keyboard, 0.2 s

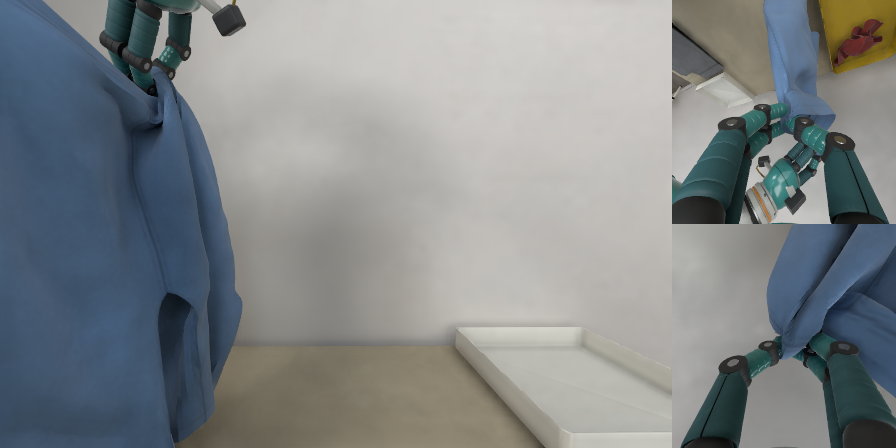R -228 -165 308, -55 60 58, -19 59 -79, 0, tips 0 -3 145, 12 13 147, -12 11 147. L -229 -168 117, 29 81 51, -87 0 49, 0, tips 0 8 145, 12 -4 146, -12 -3 146. Base. Head 0 3. Camera 328, 0 5 100, 100 0 0

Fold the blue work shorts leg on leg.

R> d21 f18 w1 k1 l2 L> d21 f18 k1
